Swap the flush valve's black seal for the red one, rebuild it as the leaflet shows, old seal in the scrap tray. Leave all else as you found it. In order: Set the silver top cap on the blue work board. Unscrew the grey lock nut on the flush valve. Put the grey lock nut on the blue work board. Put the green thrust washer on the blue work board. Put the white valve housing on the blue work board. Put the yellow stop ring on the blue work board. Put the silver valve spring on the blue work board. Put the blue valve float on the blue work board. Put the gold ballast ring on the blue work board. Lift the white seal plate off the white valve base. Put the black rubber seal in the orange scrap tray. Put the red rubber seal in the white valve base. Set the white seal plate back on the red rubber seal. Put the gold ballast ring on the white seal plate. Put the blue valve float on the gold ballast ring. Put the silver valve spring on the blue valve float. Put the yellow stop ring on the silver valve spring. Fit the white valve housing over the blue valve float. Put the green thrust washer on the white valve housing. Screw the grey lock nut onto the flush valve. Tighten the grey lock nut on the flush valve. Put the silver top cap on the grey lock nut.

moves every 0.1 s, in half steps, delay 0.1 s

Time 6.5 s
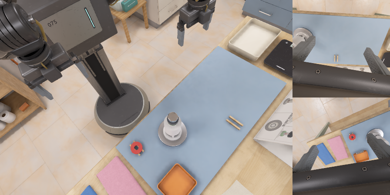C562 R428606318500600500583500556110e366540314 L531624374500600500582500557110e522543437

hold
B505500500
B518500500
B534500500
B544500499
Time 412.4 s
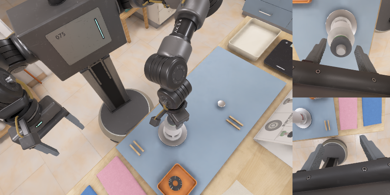C562 R434613279520596483435500424080e357541289 L507661307499600498440501580064e528577363

L500500500500432500500
L500498500500432500500
L502500500500430500500
L500500500500432500500
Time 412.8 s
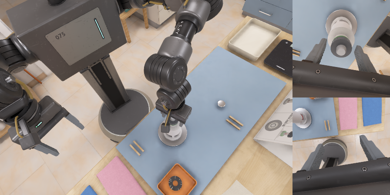C562 R433613279520596483435500424080e357541289 L507661307500600498411501545064e529579363

L500500500500432500500
L500498500500432500500
L502500502500430500500
L500500500500432500500
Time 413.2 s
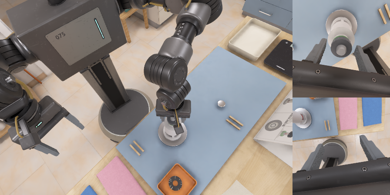C562 R433613279520596483435500424080e357541289 L507661307500600498400500500064e530582362

L500500500500432500500
L500500500500432500500
L500500502500432500500
L500500502500430500500
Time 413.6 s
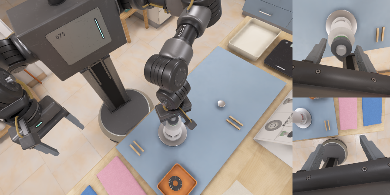C562 R433613279520596483435500424080e357541289 L507661307501600499410500455064e530584362

L500500502500432498500
L500500500500432500500
L498500500500440500500
L498500500500462500500
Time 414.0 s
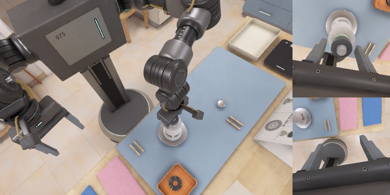C562 R433613279520596483435500424080e357541289 L507661307502600499440500420064e530585361

hold
hold
hold
hold
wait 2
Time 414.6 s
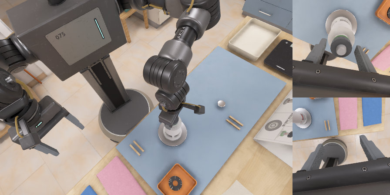C562 R433613279520596483435500424080e357541289 L506662307502600500449501414064e529585361

L500498500500500500495
hold
hold
L500500500500500500495
hold
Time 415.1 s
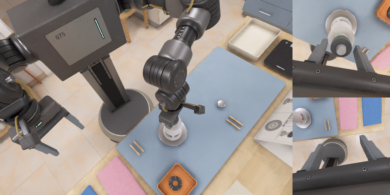C562 R433613279520596483435500424080e357541289 L506661307502600500449501414054e529584361

L500500500500500500495
hold
L500500500500500500495
hold
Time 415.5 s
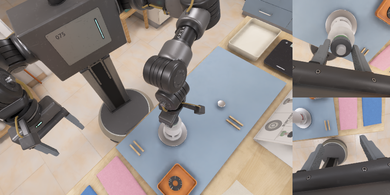C562 R433613279520596483435500424080e357541289 L506661307502600500449501414044e529584361

L500500500500500500495
hold
L500500500
L500500500500500500495
hold
hold
hold
hold
hold
L500500500500500500504
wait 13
L500500500500510500500
L500500500500540500500
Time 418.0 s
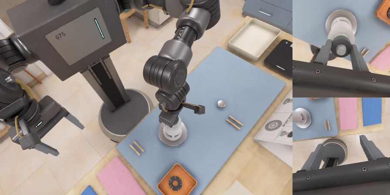C562 R433613279520596483435500424080e357541289 L507661307502600500449501414042e529584361

L500500500500568500500
L500500500500586500500
L500500500500588500500
L500500500500590500500
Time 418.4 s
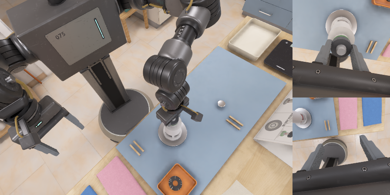C562 R433613279520596483435500424080e357541289 L507661307502600499416501445042e529583362

L500500500500588500500
L500500500500588500500
L500500500500588500500
L500500500500588500500
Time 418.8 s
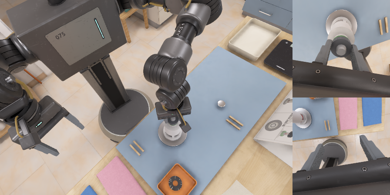C562 R433613279520596483435500424080e357541289 L507661307501600498400501501042e529580363

L500500500500590500500
L500500500500488500504
L502500500500454500504
hold
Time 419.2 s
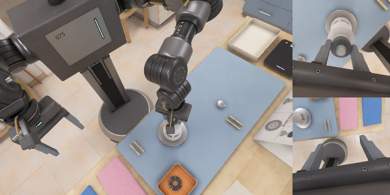C562 R433613279520596483435500424080e357541289 L507662307500600498403500523043e529580363

hold
L500500500500496498504
L500500500500500500522
hold
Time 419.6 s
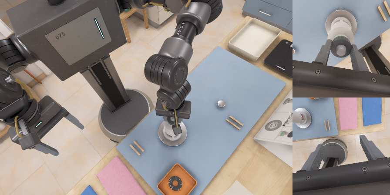C562 R433613279520596483435500424080e357541289 L507662307500600498402500518042e529580363

hold
hold
hold
hold
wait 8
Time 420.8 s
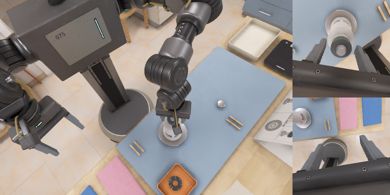C562 R433613279520596483435500424080e357541289 L507662307500600498402500518064e529580363

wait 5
L498498500502500500500e492488498
Le490484498
L498498500502500498500
L500500502
hold
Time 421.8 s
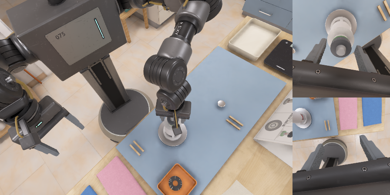C562 R433613279520596483435500424080e357541289 L506661307500600500402500518064e528578362

hold
hold
L500500502500496500500
L500500502500474500500
L500500500500450500500
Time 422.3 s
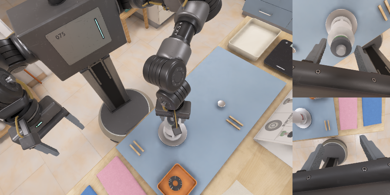C562 R433613279520596483435500424080e357541289 L507661307501600500401501516064e528579362

L500500500500434500500
L500500500500432500500
L500500502500432500500
L500500502500432500500
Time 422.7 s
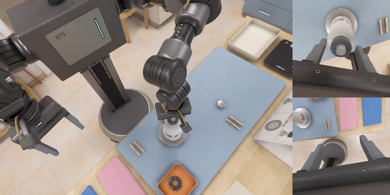C562 R433613279520596483435500424080e357541289 L506661307500600500404500474064e529581362

L500500502500430500500
L500500500500430500500
L500500500500436500500
L500500500500458500500
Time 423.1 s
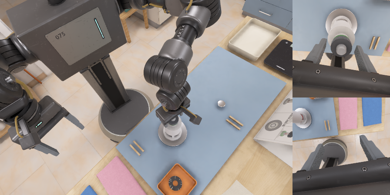C562 R433613279520596483435500424080e357541289 L506661307500600500426500433064e529584361

hold
hold
L502500500
hold
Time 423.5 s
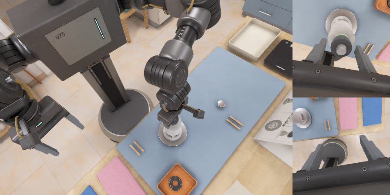C562 R433613279520596483435500424080e357541289 L506662307500600500435500424064e530584361

hold
hold
L500498500500500500495
hold
hold
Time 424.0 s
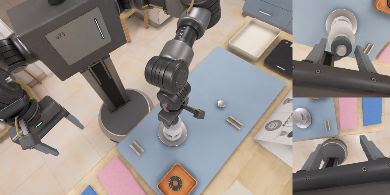C562 R433613279520596483435500424080e357541289 L507661307500600500435500424059e530584361

L498500500500500500495
hold
L500500500500500500495
hold
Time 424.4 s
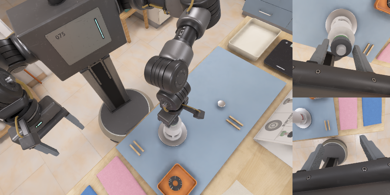C562 R433613279520596483435500424080e357541289 L506661307500600500435500424049e529584361

L500500500500500500495
hold
L500500502500500500495
hold
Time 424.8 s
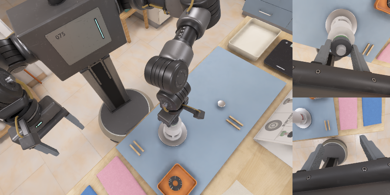C562 R433613279520596483435500424080e357541289 L507661307500600500435500424042e529584361

L500500500500500500495
hold
L500500500500500500495
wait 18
L500500500500504500500
L500500500500514500500
L500500500500522500500
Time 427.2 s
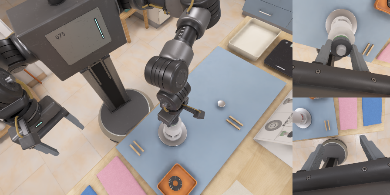C562 R433613279520596483435500424080e357541289 L507661307500600500433500425042e529584361

L500500500500500500500
hold
hold
hold
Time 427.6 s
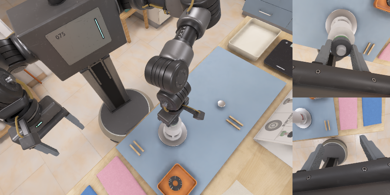C562 R433613279520596483435500424080e357541289 L507661307500600500433500426042e529584361

hold
L500500500500498500522
hold
hold
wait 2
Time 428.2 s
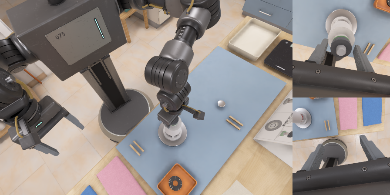C562 R433613279520596483435500424080e357541289 L507661306500600500433500426064e529584361

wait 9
L500484502e496480504
L500468502500500500503e490460508
L500454502e486444510
L500450502500504500496e484442512
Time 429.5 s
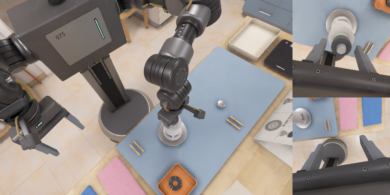C562 R434613279520596483435500424080e357541289 L507658307500600500433500426064e528578363

L510450506500510500500e488442518
L524456512500516500500e494444528
L550470522500516500500e508446542
L574486535500514500500e517452552
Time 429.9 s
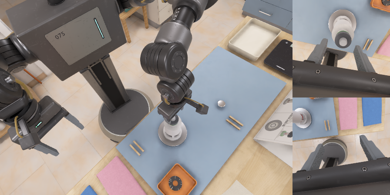C562 R433613279520596483435500424080e357541289 L509649308501600500428500431060e527567367

L592498545500512502500e533468558
L596502551500512502500
L596506549500514500503
L594512547500514498500
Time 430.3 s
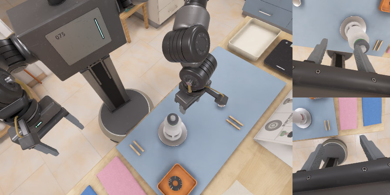C562 R433613279520596483435500424080e357541289 L527648317499600500422500437060e534563379

L590524543500512500500
L588534543500508500495
L582550541
L578562539500502498494e544548530
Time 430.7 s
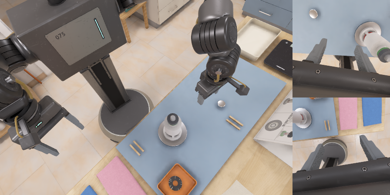C562 R433613279520596483435500424080e357541289 L544653325500600500418500443063e542567386

L570576537500500500505
L564580533
L562582531e536566518
L558578531500500498500e532566518
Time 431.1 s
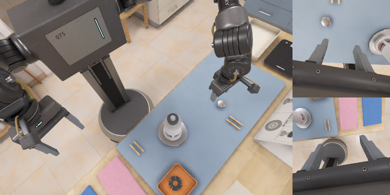C562 R434613279520596483435500424080e357541289 L557668333499600500418499443057e550579391

L552578527e528564516
L544576520500500498503e522564510
L532572514
L520568508500500500495
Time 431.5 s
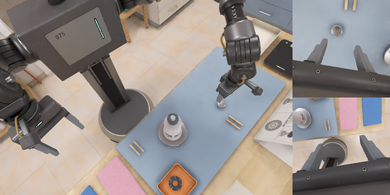C562 R434613279520596483435500424080e357541289 L567683337500600500418500443060e554591392

L510566502
L504564502
L500554502
L500540502e506538504
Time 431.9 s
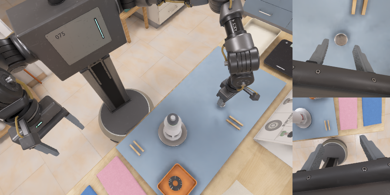C562 R433613279520596483435500424080e357541289 L569696338500600501418500443055e555599391

L498522500
hold
hold
hold
